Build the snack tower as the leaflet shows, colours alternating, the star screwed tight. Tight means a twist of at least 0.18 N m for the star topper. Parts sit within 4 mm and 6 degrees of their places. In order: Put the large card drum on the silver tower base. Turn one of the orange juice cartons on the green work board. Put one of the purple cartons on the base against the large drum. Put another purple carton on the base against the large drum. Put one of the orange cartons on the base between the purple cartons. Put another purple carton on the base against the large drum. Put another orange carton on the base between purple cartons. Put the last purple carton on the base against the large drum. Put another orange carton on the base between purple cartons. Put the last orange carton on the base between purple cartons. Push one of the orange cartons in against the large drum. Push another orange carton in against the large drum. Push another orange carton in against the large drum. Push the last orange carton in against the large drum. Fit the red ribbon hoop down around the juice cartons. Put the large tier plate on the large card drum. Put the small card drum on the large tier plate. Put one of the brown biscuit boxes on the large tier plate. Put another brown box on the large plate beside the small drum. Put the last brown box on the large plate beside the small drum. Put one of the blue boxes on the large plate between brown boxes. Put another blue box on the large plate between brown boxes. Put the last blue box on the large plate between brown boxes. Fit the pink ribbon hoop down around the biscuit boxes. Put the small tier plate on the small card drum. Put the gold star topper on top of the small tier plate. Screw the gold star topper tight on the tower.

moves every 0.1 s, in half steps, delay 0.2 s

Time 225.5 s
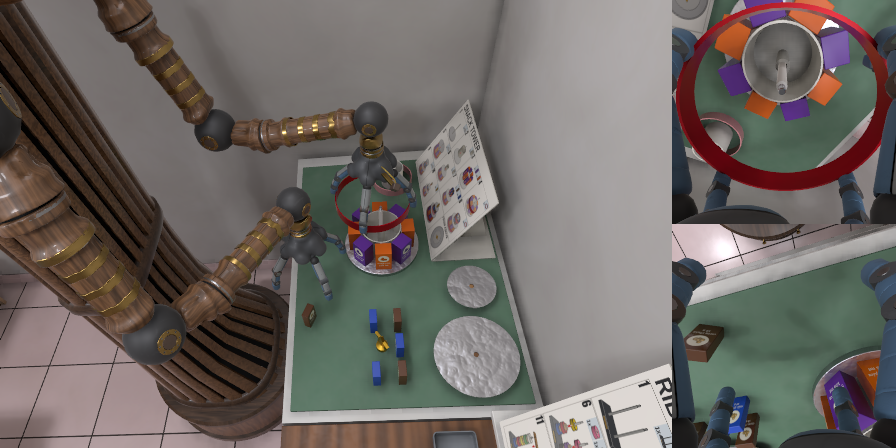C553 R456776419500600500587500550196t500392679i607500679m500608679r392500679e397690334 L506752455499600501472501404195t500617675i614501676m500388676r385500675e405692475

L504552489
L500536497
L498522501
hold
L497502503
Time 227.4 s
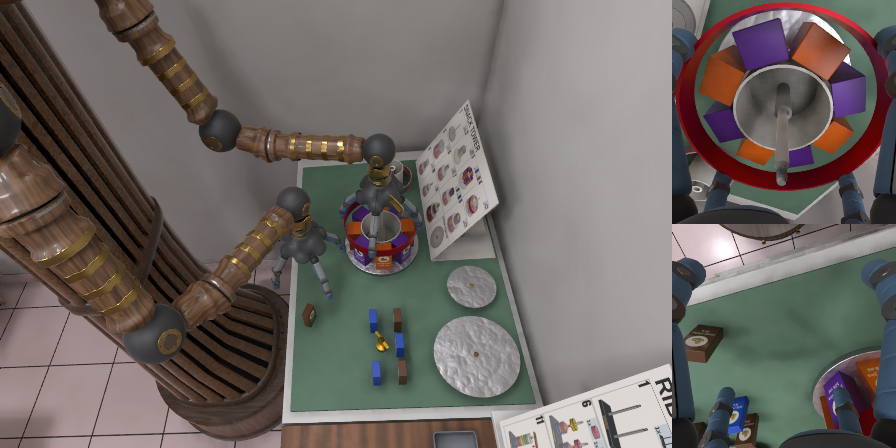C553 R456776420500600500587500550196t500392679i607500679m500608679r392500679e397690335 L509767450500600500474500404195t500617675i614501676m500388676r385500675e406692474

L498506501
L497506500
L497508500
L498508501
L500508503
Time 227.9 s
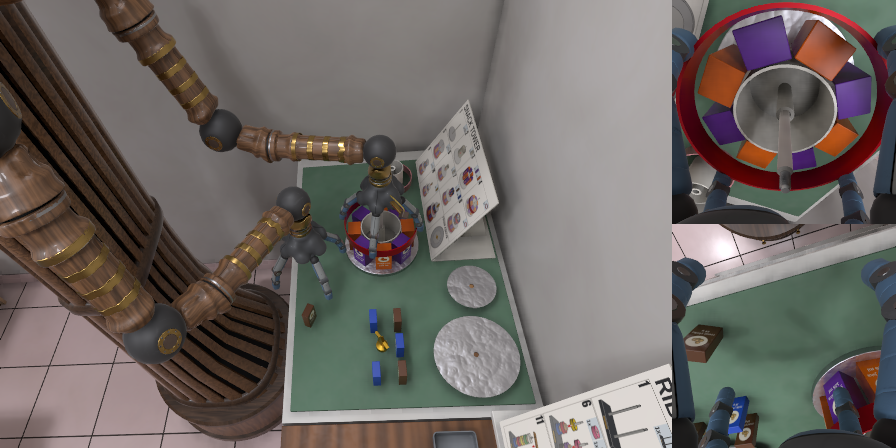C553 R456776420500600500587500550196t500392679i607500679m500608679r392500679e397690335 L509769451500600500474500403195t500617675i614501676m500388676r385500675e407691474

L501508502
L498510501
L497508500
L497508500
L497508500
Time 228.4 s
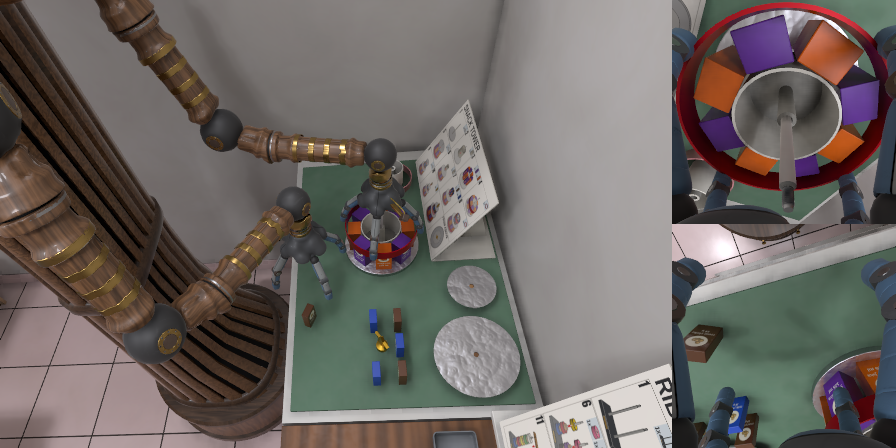C553 R456776420500600500587500550196t500392679i607500679m500608679r392500679e397690335 L509772451500600500474500403195t500617675i614501676m500388676r385500675e407691474

L497508500
L497508500
L497508500
L497508500
L497506500
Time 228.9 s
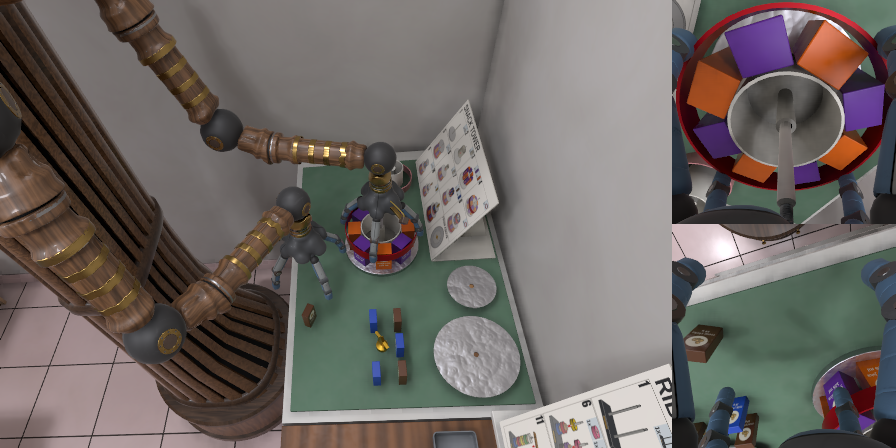C553 R456776420500600500587500550196t500392679i607500679m500608679r392500679e397690335 L509775451500600500474500403195t500617675i614501676m500388676r385500675e407691474

hold
hold
hold
R503498503
R508498506
R512500508
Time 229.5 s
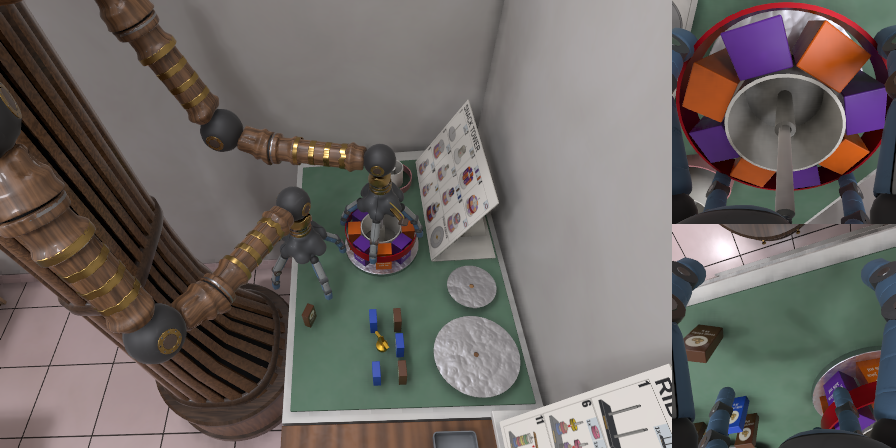C553 R456776420500600500587500550196t500392679i607500679m500608679r392500679e397690335 L509776451500600500474500404195t500617675i614501676m500388676r385500675e407691474

R515500508
R512500508
R505500506
R501498504
R503498503
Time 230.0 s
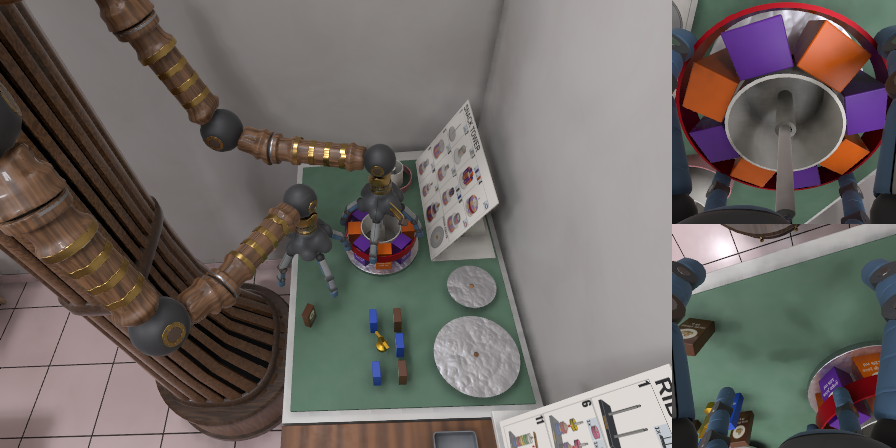C553 R460776422500600500587501550196t500392679i607500679m500608679r392500679e398691339 L509776451500600500474500403195t500617675i614501676m500388676r385500675e407691474

hold
Rm500501500
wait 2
Lt500519488r487500493
Rm500502500 Lt500522485r486500492
Lt500523483r485499492
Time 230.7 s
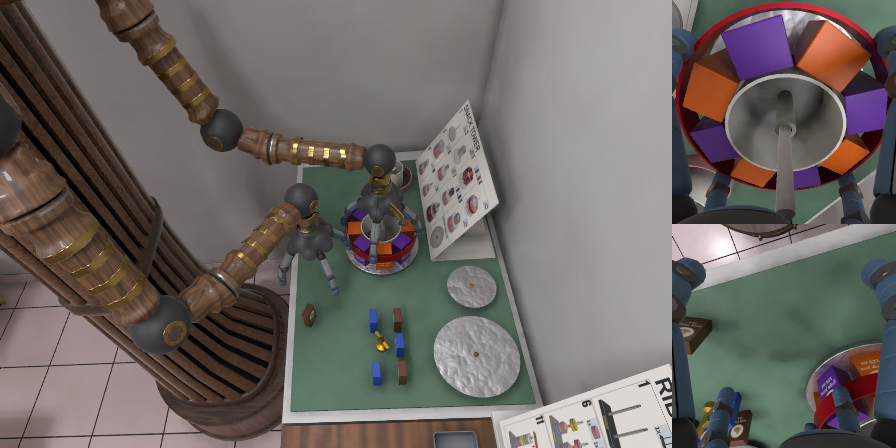C553 R460776422500600500587500550195t500392679i607500679m500606679r392500679e398691339 L509776451500600500474500403195t500619674i613501676m500388676r384501674e407691474

Rm500506498 Li489496504m504511504r488500492
Rm500507498 Lt500501499r493500495
Rm500508497 Lt500497503m505511503
Rm500509497 Lt500496504r499500499
Rm500509496
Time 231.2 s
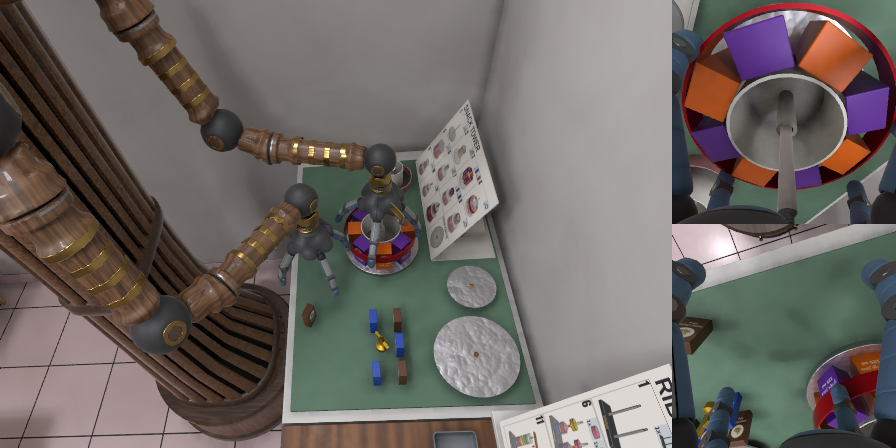C553 R460776422500600500587500550193t500392679i607500679m500604681r392500679e398691339 L509776451500600500474500403195t500639660i610502677m497391677r366500664e408691474

Rm500510496
Rm500511496
Rm500511496
Rm500511495
Rm500511495 L496500498500500503500
Rm500512495 L498494501494500511500
R500502500 L503488503487500522500
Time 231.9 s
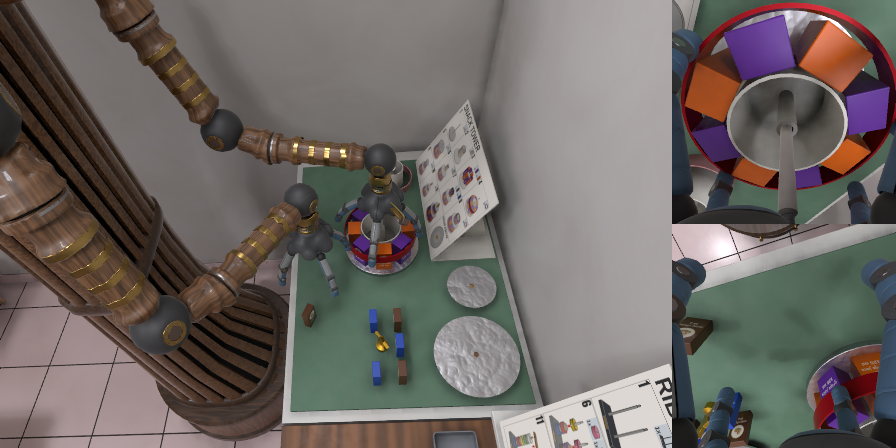C553 R460776422500600500587500550194t500392679i607500679m500606680r392500679e398691339 L509776451500600500474500403195t500637662i611502677m498390677r366500664e408691474

R501506502m499512495 L505488503484500527500
R501510502m499511495 L505492503484500530500
R501516502m500511495 L505498506484500530500
R500522500 L505504506484500527500
R498526501 L505510506486500523500
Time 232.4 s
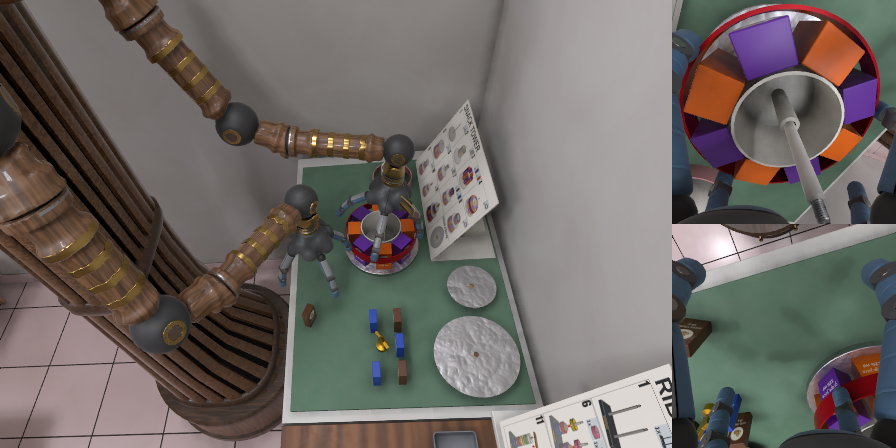C553 R460778422500600500587500550196t500392679i607500679m499608679r392500679e398691340 L510774451479597488476483404195t500637662i611502677m498390677r366500664e426683473

R498528501 L504514505487500522500
R500528503 L503518503490500516500
R500526500m500509497 L500518500494500511500
R498520501 L497514500
R498516501 L494510500
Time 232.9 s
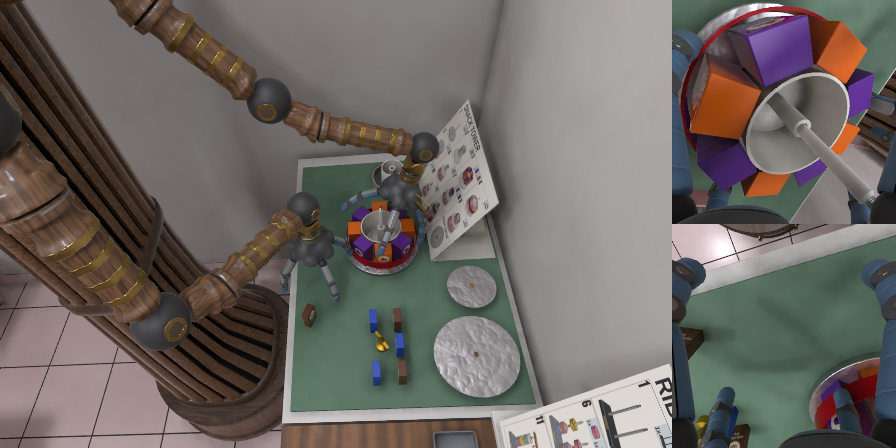C553 R460786422499600500587501550196t500392679i607500679m500610678r392500679e398692342 L512779453461589477481468407195t500637662i611501677m499390677r366500664e449666475

R497512500m501508497 L490508501
R497508500 L487506501e538456507
R499504498m501506497 Le535460507
Rm500506497
R500500500 L487496501
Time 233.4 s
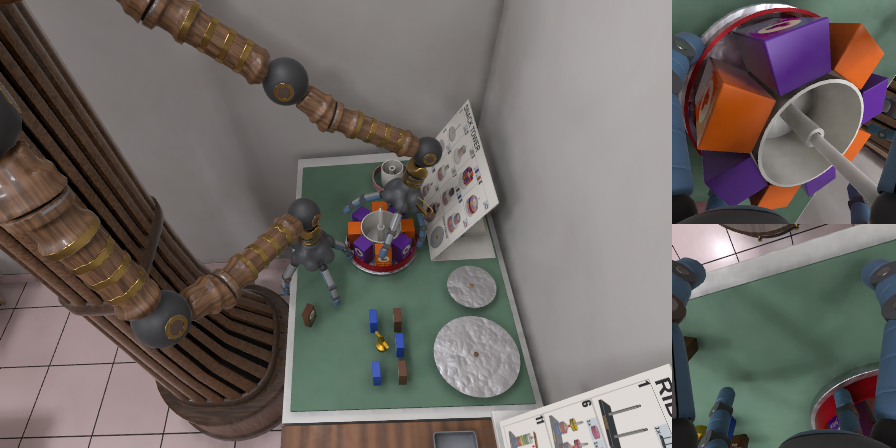C553 R460790422500600500587501550196t500392679i607500679m500610679r392500679e397692343 L513782453460589477481468407195t500637662i609500678m500392677r366500664e457656476

hold
Rm500506498 Li505500498m500493498
Li513500494m500483493
Rm499506498 Li514500493m500483492
Rm499503499 Li513500493m500485492
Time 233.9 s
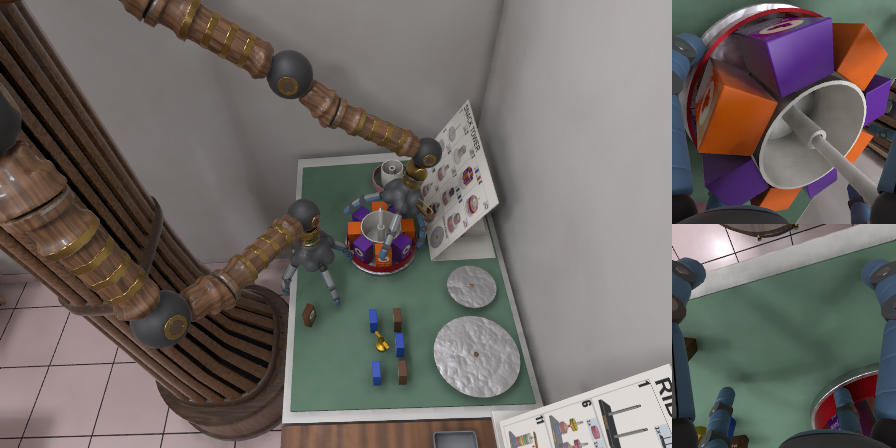C553 R460790422500600500587500550196t500392679i607500679m501612678r392500679e397692343 L513783453460589477481468407195t500637662i613500676m499386676r366500664e458656476

Rm499501500 Li505500497m500497499r498500499
Li500500501m500502502
Rm499500500 Lt500499501i497500503m501505504
Rm499499500 Lr499500500
Rm500498500
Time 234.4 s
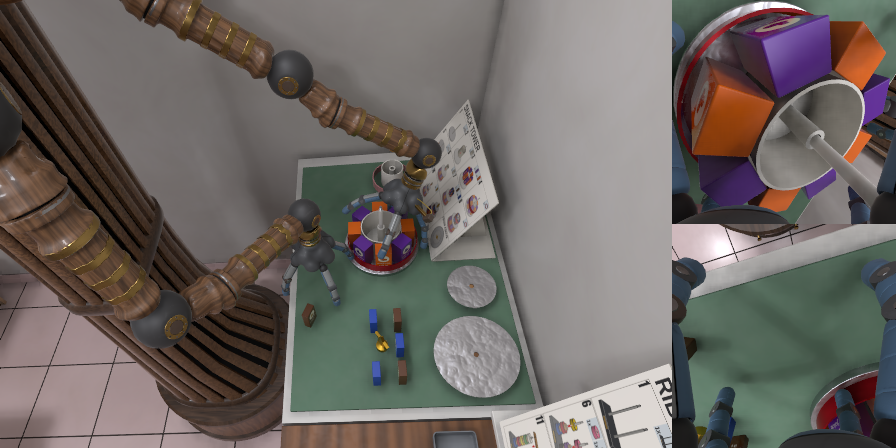C553 R460790422500600500587500550196t500392679i607500679m500613678r392500679e398692343 L512782453460589477481467407195t500637662i622500672m499377672r364500663e458656477

Rm500497501
Rm501497501
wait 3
R493498498 L490494498e492512497
R489498496 L488496495e479526494
R489498494 L485496495e472532493
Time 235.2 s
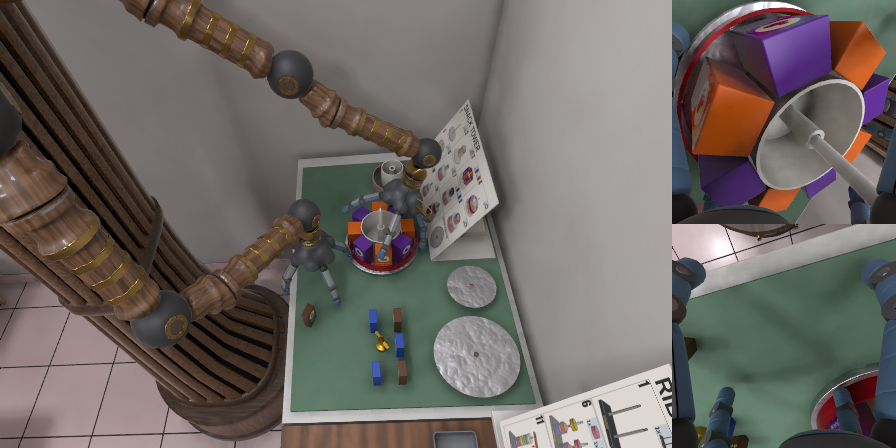C553 R460790422500600500587500550196t500392679i607500679m500609679r392500679e397692342 L512782452460589477481467407195t500636663i621500674m500379673r364500663e457657476

R489498494 L485494495e475528493
R490500495 L485494495e485516495
R492500497 L487496498e497504497
hold
hold
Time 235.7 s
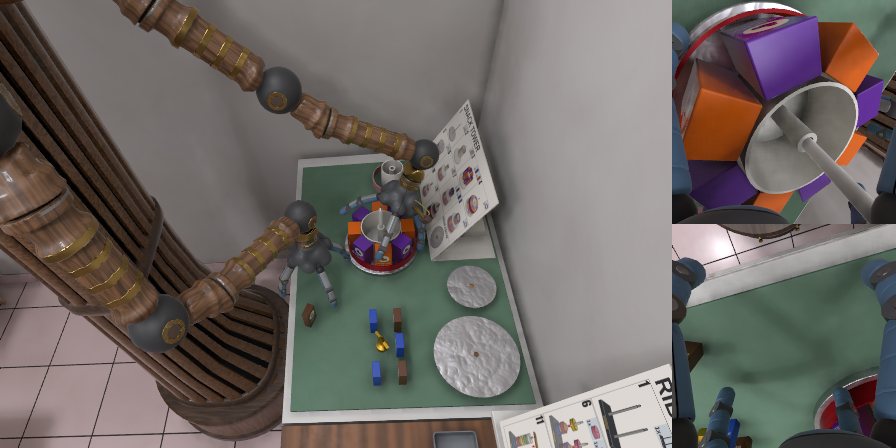C553 R457790421500600500587500550196t500392679i607500679m500609679r392500679e397692340 L510782451460589477481467407195t500636663i621500674m500379673r364500663e448666474

L500496503
R499496498 L504494505
R499490498 L507486505
R497480500 L505476506
R497466500 L501462504
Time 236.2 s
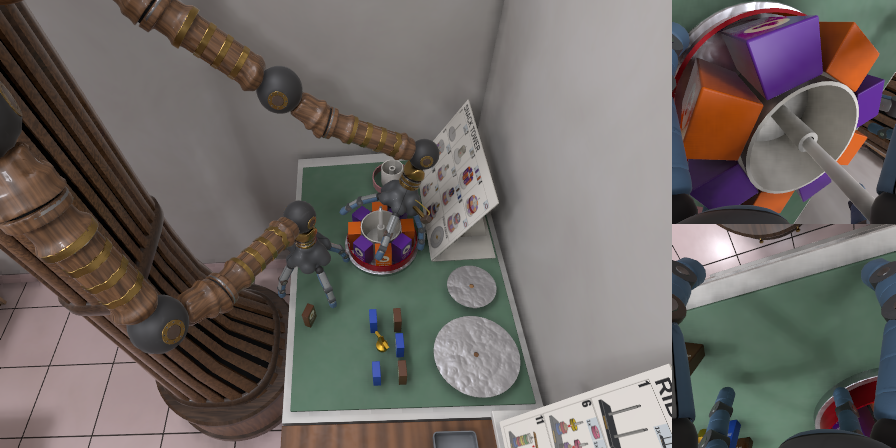C553 R457789420500600500587500550196t500392679i607500679m500609679r392500679e397692340 L511782452460589477481467407195t500636663i621500674m500379673r364500663e451663475

R499454498 L496452501
R497448500 L493446501
R496446501 L494444502
R498460501 L496458501
R500484500
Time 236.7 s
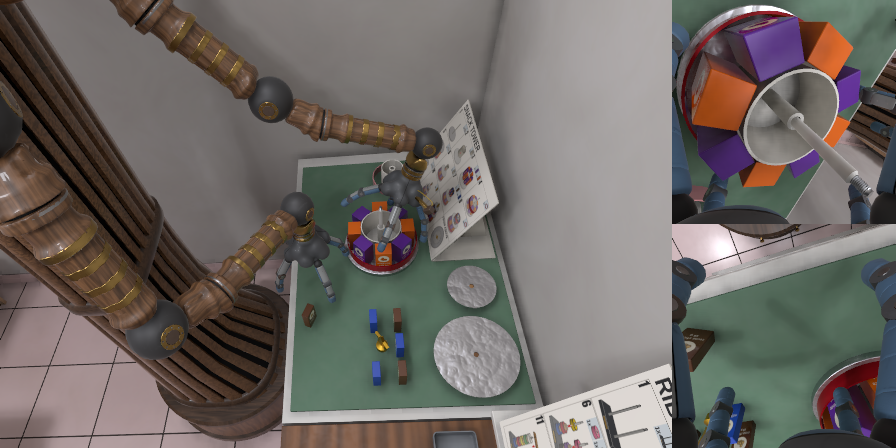C553 R457778420500600500587500550196t500392679i607500679m500609679r392500679e398690336 L512770453461589477481467407195t500636663i621500674m500379673r364500663e441673473

hold
hold
hold
L496496501
R497496500t500497499i504500499m500503499r496500499
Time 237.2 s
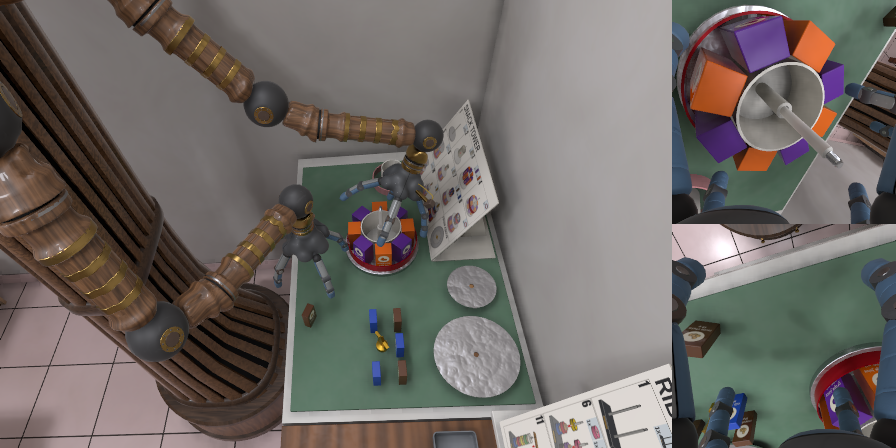C553 R457775420500600500587500550196t500392679i607500679m500609679r392500679e398690336 L512767453460589477481467407195t500636663i621500674m500379673r364500663e440673473

R497492500t500491496i510500495m500509496r491500496 L497492500
R497484500t500486492i515500492m500514492r486500492 L500484500
R499464498t500486491i514500491m500513491r487500491 L500464503
R503450497t500491494i509500494m500509494r491500494e502500499 L500448506500500497500
R516454491t500497498e504500502 L498446510505500488500
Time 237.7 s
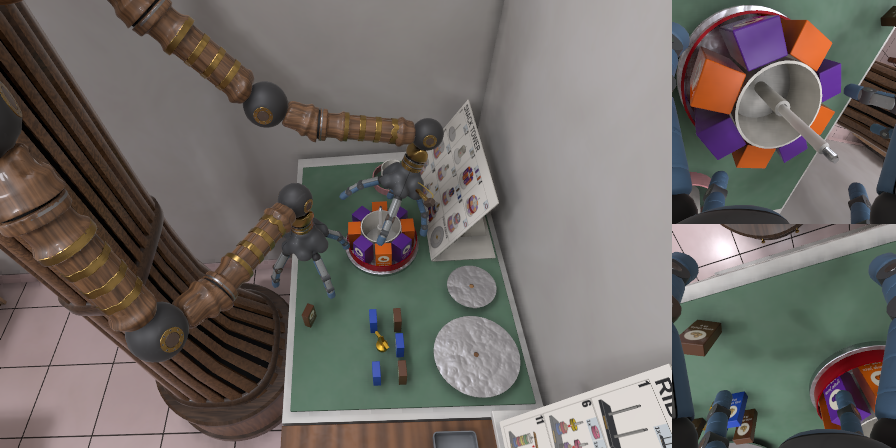C553 R457772420500600500587500550196t500381673i619500674m500618674r382500674e398690335 L512764453460589477481467407195t500636663i621500674m500379673r364500663e439674473

R527464485m500502499e510498502 L496450514508500479500
R531468481 L496452517510500475500
R531468481 L497452518512498474500
R541468477 L498450525513498470500
R556468467 L498446534517500461500
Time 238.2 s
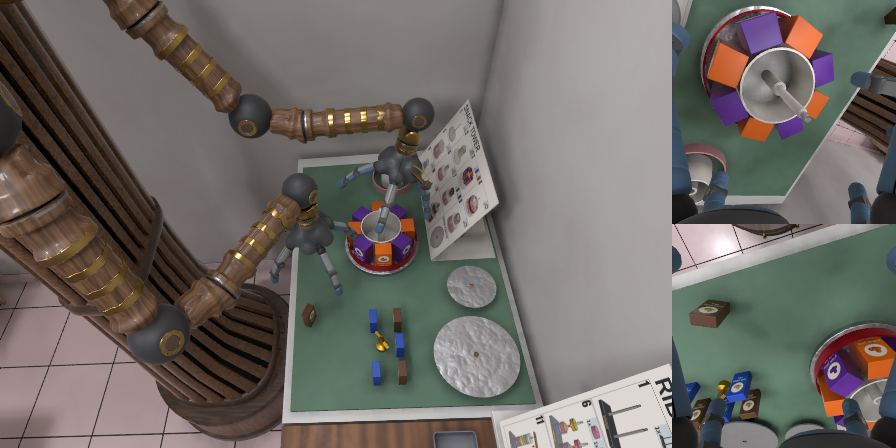C553 R464761417500600500587500550196t500375670i625500670m500625669r375500670e401689334 L513750457476596483477477405195t500636663i621500674m500379673r364500663e423684474

R564468460 L497442542520500456500
R572468455 L502434557520500453500
R586466449 L508424573519500454500
R595464441 L516420587515498468500
R596464440e564460473 L519420598507498486500
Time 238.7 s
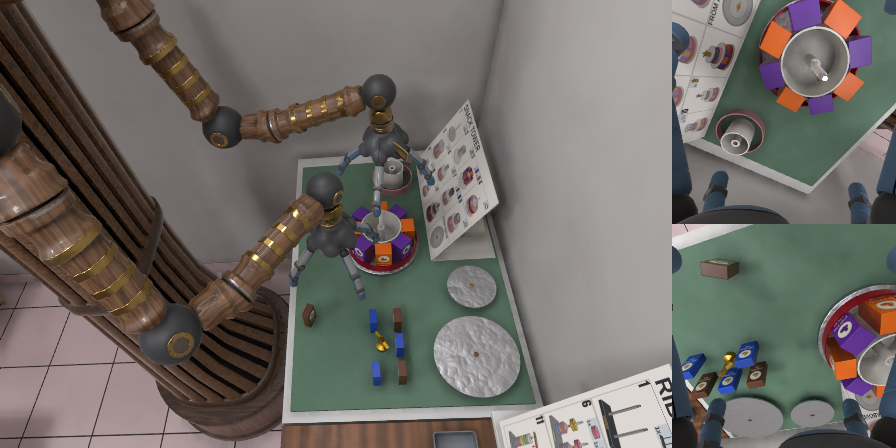C553 R481752406499600500587501550196t500375670i625500669m500625669r375500670e411685331 L515734469515599499474503404195t500636663i621500674m500379673r364500663e402693479

R596468440e567456473 L520430602
R598472438e564454479 L522442601
R598474438e563454484 L518454593
R600476439e565450489 L512466580
R600474439e567446494 L505480560
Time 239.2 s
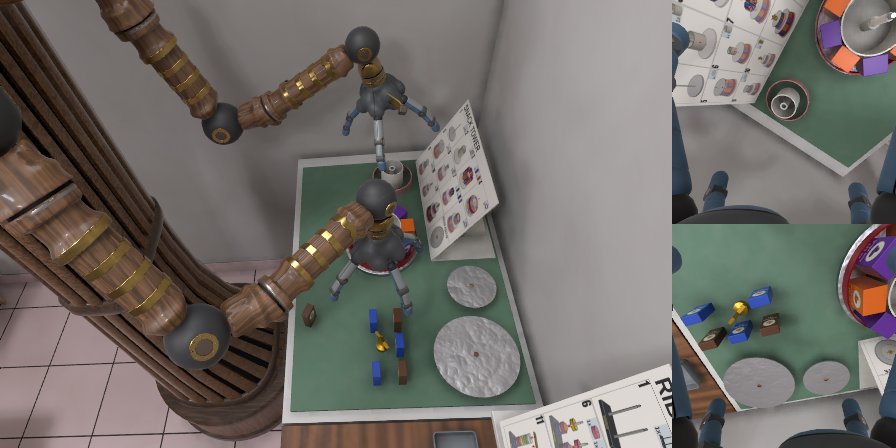C553 R509744390499600500587501550196t500375670i625500669m500625669r375500670e429673325 L521715496525597503475509404195t500636663i621500674m500379673r364500663e410691483

R600472439e568442499 L502490538
R599474440e568442504 L500496521
R599476440e567440513
R597480441e568438526
R595482441e567436534
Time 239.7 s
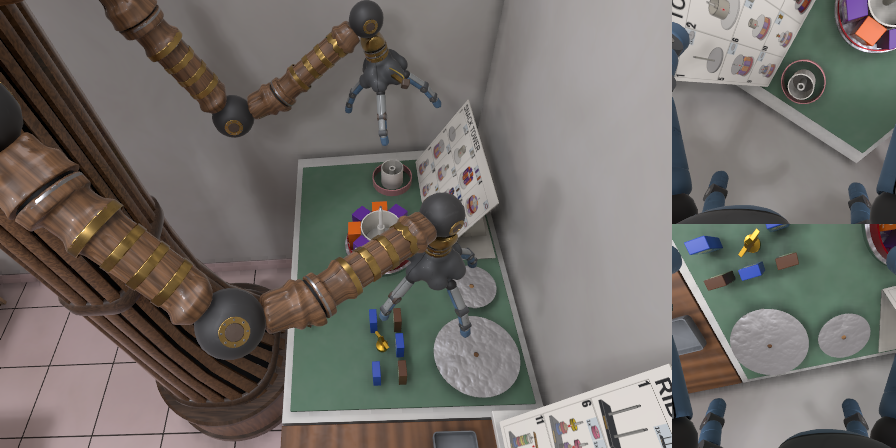C553 R538737373499600500587501550196t500375670i625500669m500625669r375500670e447657325 L523711508525597503475510404195t500636663i621500674m500379673r364500663e414690485

R583484449499498496500e563438538
R568488456
R547492469
R527494482
R508496491
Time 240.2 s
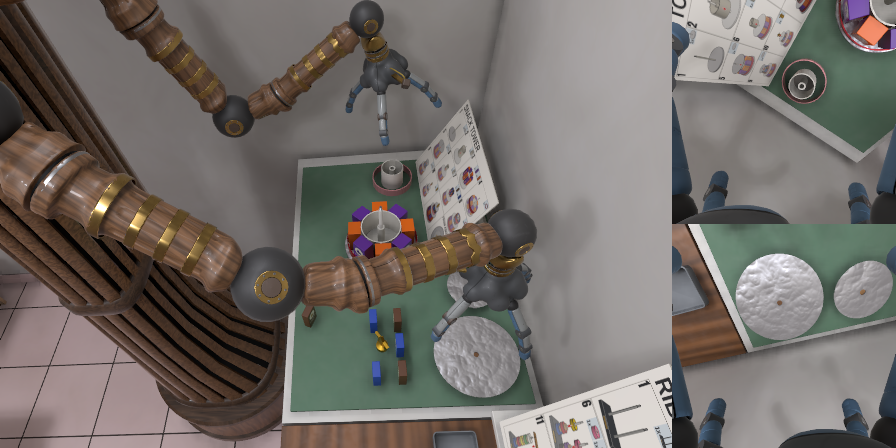C553 R562734359499600501586500551196t500375670i625500669m500625669r375500670e462642335 L523711508525597503475510404195t500636663i621500674m500379673r364500663e413689485

R499498496
hold
hold
hold
hold
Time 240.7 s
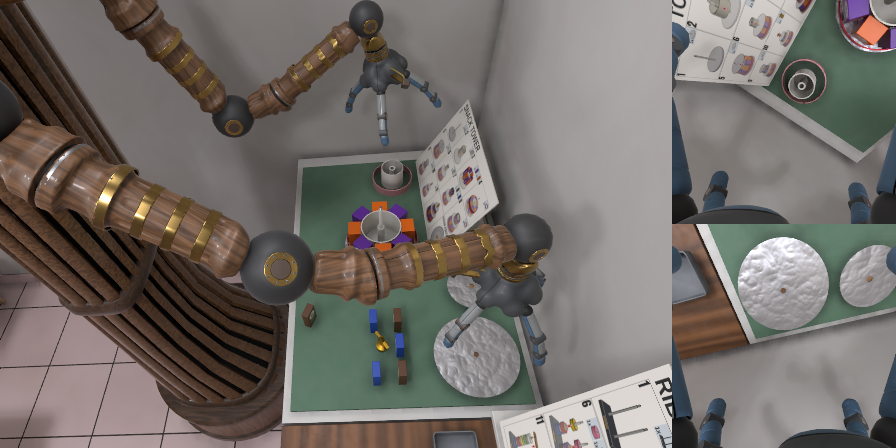C553 R564734357500600500586500551196t500375670i625500669m500625669r375500670e463641336 L523711508525597503475510404195t500636663i621500674m500379673r364500663e413689485

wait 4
R494502500e509498513 L497504500e507504499
R496512501e509508513 L498514501e507514499
R497524500e510520515 L498526501e507526499
R497534500e509530516 L498534501e507534499
R496542501e509534516 L497542500e504538499
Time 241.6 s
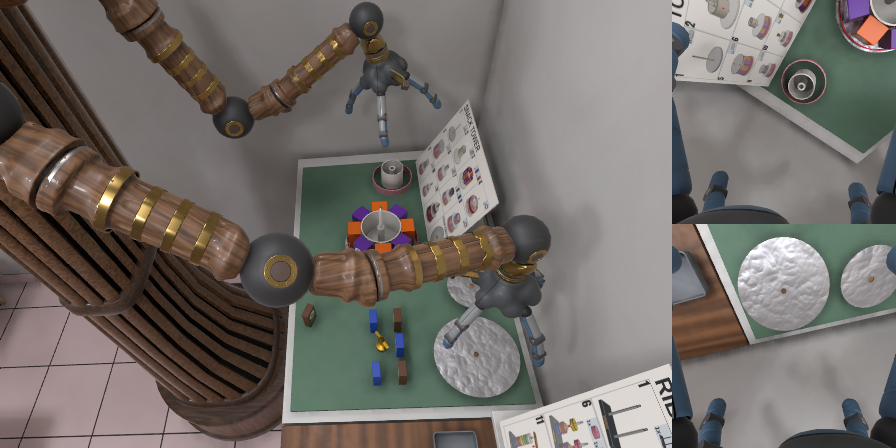C553 R564736357500600500586500551196t500375670i625500669m500625669r375500670e463644336 L523714508525597503475510404195t500636663i621500674m500379673r364500663e413693485

R496550501e510534520 L497550500e500540500
R496544501e509534519 L497546500e503538500
R494536500e508534515 L497540500e506538500
R494534500e508532512 L497536500e506538500
R494538500e509532516 L497538500e506538500
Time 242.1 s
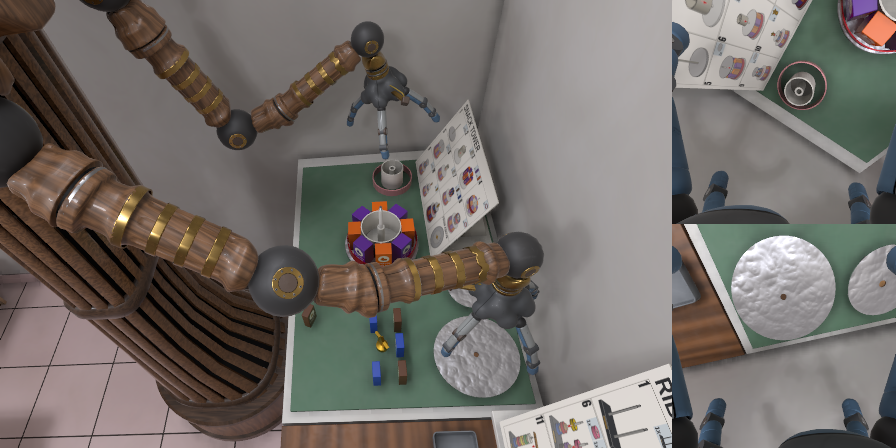C553 R564749358500600500586500551196t500375670i625500669m500625669r375500670e463655337 L523726508525597503475510404195t500636663i621500674m500379673r364500663e413704485

R497536500e509532516 L497536500e507536499
R496534501e509532513 L498536501e507536499
R496534501e509532513 L498538501e507536499
R497534500e509532513 L497536500e506536500
R497538500e509532516 L497538500e506538500
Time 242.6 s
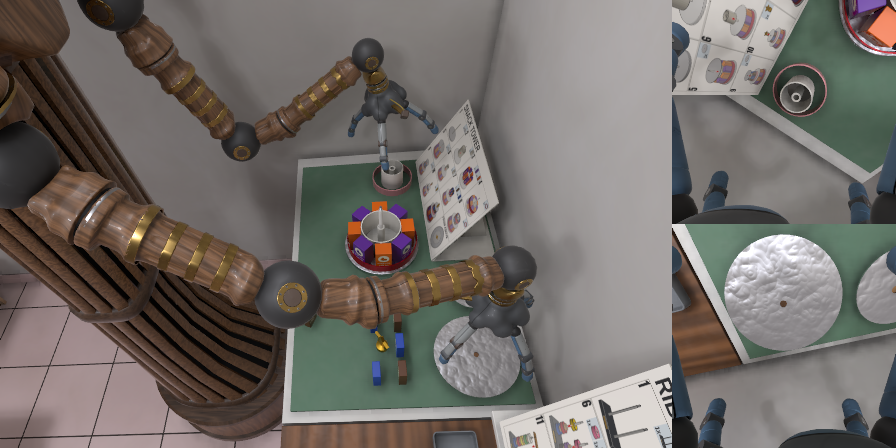C553 R564759357500600500586500551196t500375670i625500669m500625669r375500670e463666337 L523737508525597503475510404195t500636663i621500674m500379673r364500663e413715485

R496536501e509532513 L498536501e507538499
R496534501e508534512 L497536500e507538499
R497534500e508534512 L497536500e507538499
R494540500e508534515 L497540500e504538499
R494536500e508532515 L498538501e506536500
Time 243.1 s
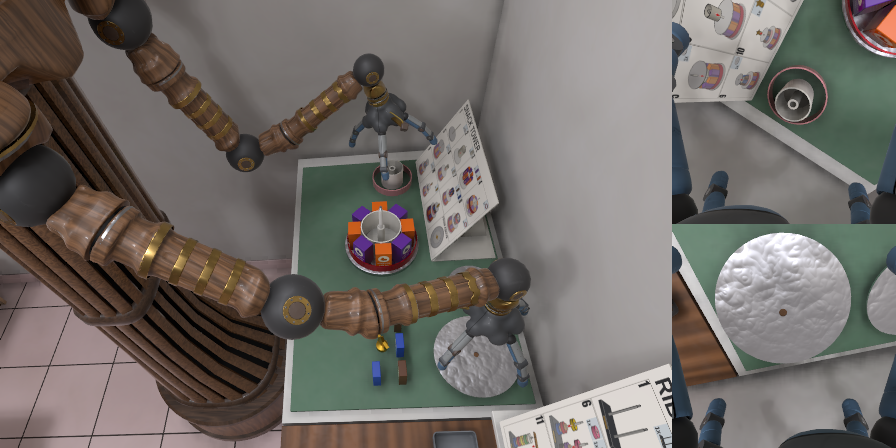C553 R564770357500600500586500551196t500375670i625500669m500625669r375500670e463677337 L523748508525597503475510404195t500636663i621500674m500379673r364500663e413726485

R496534501e508532515 L498536501e506536500
R497534500e509532513 L497536500e507536499
R497538500e508532515 L497538500e504538499
R497532500e508532512 L498534501e507536499
R496524501e505532506 L498526501e510536499
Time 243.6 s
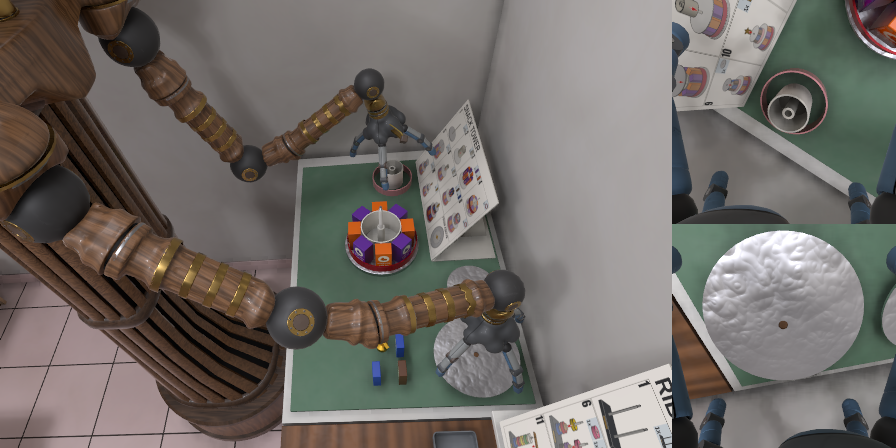C553 R564781357500600500586500551196t500375670i625500669m500625669r375500670e464688337 L523759508525597503475510404195t500636663i621500674m500379673r364500663e413737485

R496514501e505520506 L497514500e510524499
hold
hold
hold
hold
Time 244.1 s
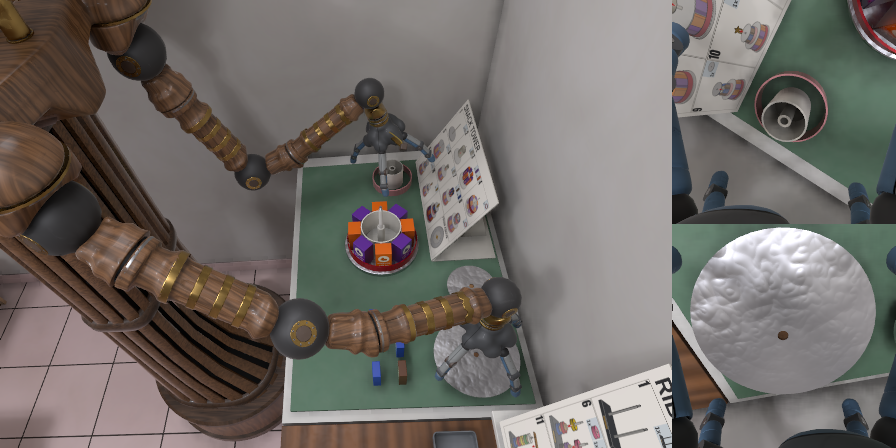C553 R564786357501600500586500551196t500375670i625500669m500625669r375500670e463693336 L523764508525597503475510404195t500636663i621500674m500379673r364500663e414742485

hold
R496506501
R494516500
R494524500500502500500
R494526500
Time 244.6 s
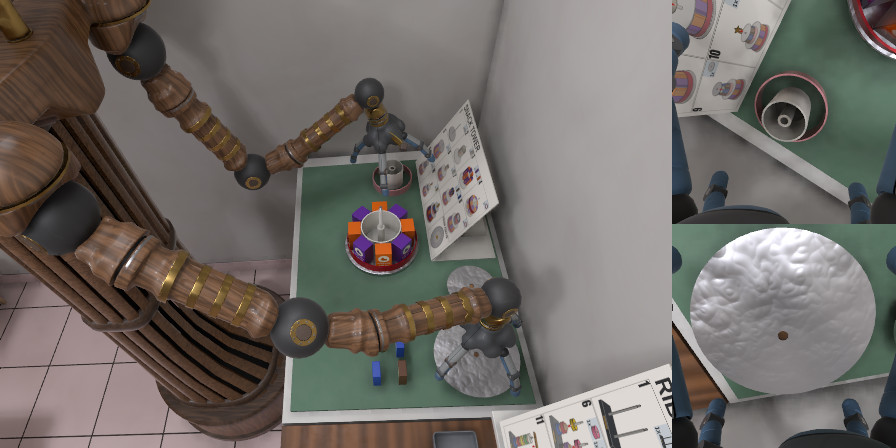C553 R564787357500600500586500551196t500375670i625500669m500625669r375500670e463693337 L523764508525597503475510404195t500636663i621500674m500379673r364500663e414742485

R494522500500500500500
R494516500
R496508501
R496502501
hold
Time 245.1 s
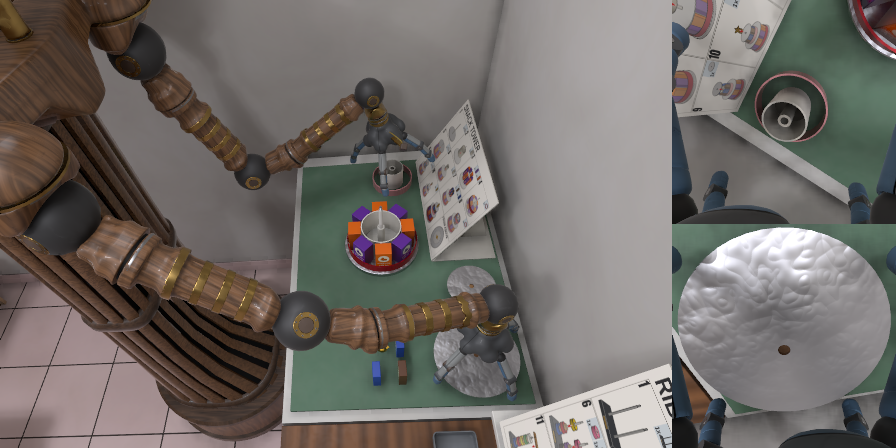C553 R564794357500600500587500550196t500375670i625500669m500625669r375500670e464694340 L523764508525597503475510404195t500636663i621500674m500379673r364500663e414742485

hold
hold
Rt500487492i486500507m500486507r514500507
Rt500507505
Rt500517510i486500507m500486507r514500507
Rt500517510i488500505m500488505r513500505
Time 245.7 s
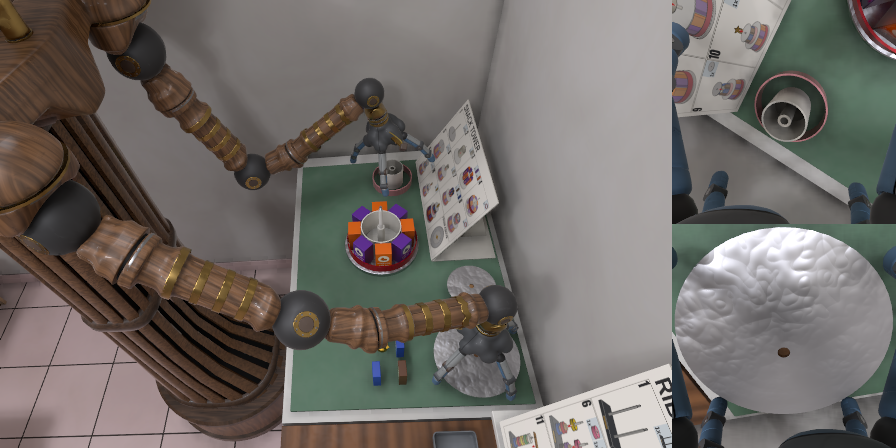C553 R564794357500600500587500550196t500369667i616500674m500616674r384500674e464694340 L523764508525597503475510404195t500636663i621500674m500379673r364500663e414742485

Rt500508504i485500506m500486506r516500506
R494500500t500502501m500486505
Rt500501500
Rt500500499r515501505
Rt500501500m500488504
Rt500504502i485502505
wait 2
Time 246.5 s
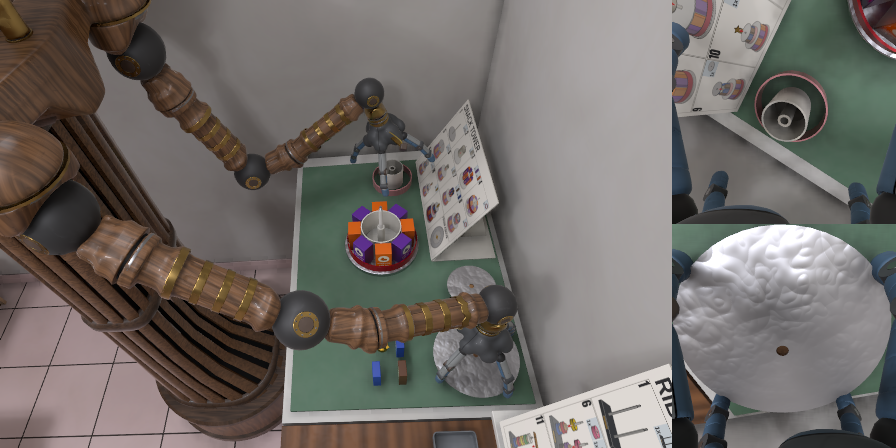C553 R564794357500600500587500550196t500384675i614499676m500612676r386499676e464694340 L523764508525597503475510404195t500636663i621500674m500379673r364500663e414742485

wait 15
R494494500
R494486500
R496464501
R495442504
R491420505
R485408513
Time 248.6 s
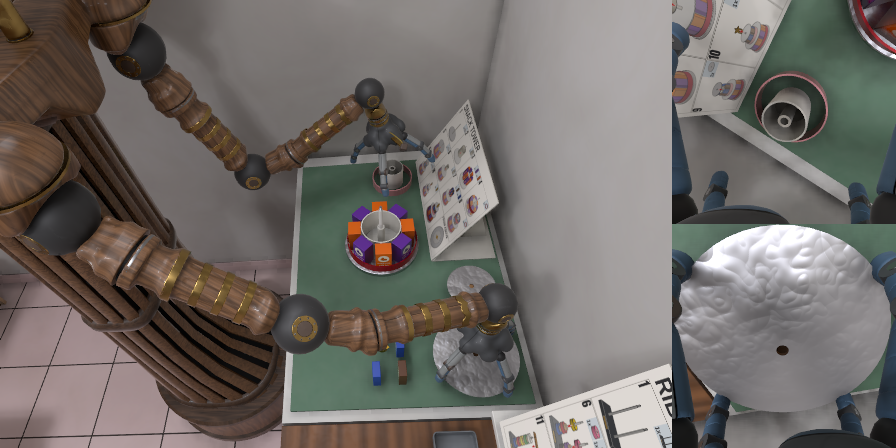C553 R563789357500600500587500550196t500383675i614499676m500612677r386499676e462694335 L523764508525597503475510404195t500636663i621500674m500379673r364500663e414742485

R480408520e499482469
R476412527e502480475
R467416535
R458422543
R450434552
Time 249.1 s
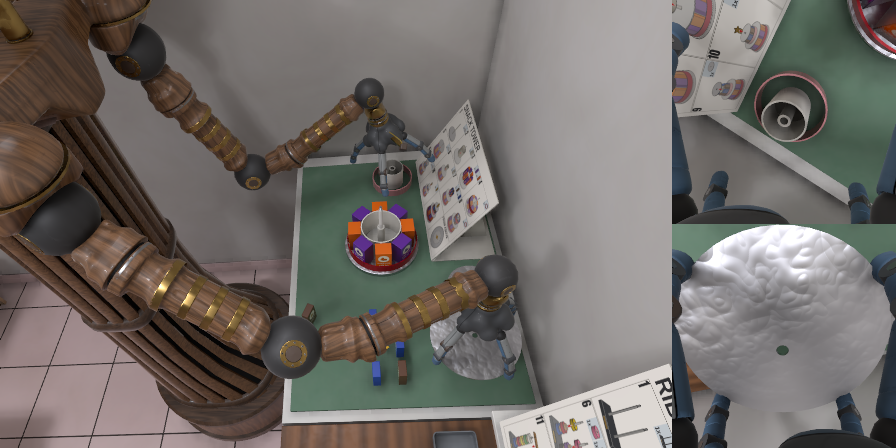C553 R559765362501600500587499550196t500383675i614499676m500612677r386499676e459693325 L523764508525597503475510404195t500636663i621500674m500379673r364500663e414742485

R445444559
R442456564
R440464566e499508508
R439472567e501504507
R439478570e507486499
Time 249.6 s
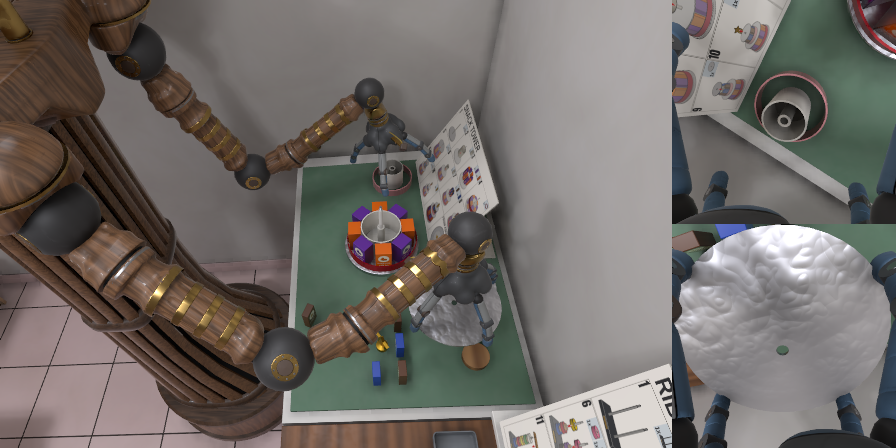C553 R545750377501600500587499550196t500383675i614499676m500612677r386499676e456696322 L523764508525597503475510404195t500636663i621500674m500379673r364500663e414742485

R436484572e515470492
R436488572e519464491
R437492574e518474503
R440494577e517488520
R448498583e525478529
